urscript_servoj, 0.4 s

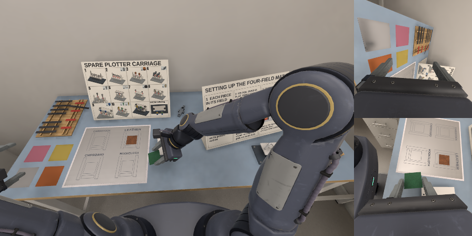R joints -38 30 -12 122 47 30 64, 335 63 95, -2 59 -80, 98 18 11, 50. L joints 50 13 -30 108 75 59 -41, 325 574 130, 82 0 -57, 57 0 82, 110. Torso joints 515. Base. Head -3 50. Camera 49 -2 665, 64 -4 -77, -5 -100 0
servoj([-0.6601, 0.5229, -0.2111, 2.1337, 0.8124, 0.5162, 1.1121]) # right
rq_move(140) # right
servoj([0.8788, 0.2318, -0.5210, 1.8843, 1.3157, 1.0227, -0.7208]) # left
rq_move(0) # left
set_torso([0.515])
set_base([0.000, 0.000, 0.0000])
set_head([-0.0536, 0.8713])

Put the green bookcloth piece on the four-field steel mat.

servoj([-0.5808, 0.7902, 0.0867, 1.9915, 1.2062, 0.2979, 1.0142]) # right
rq_move(144) # right
servoj([0.8787, 0.2308, -0.5211, 1.8850, 1.3148, 1.0233, -0.7207]) # left
set_base([0.000, 0.000, -0.0004])
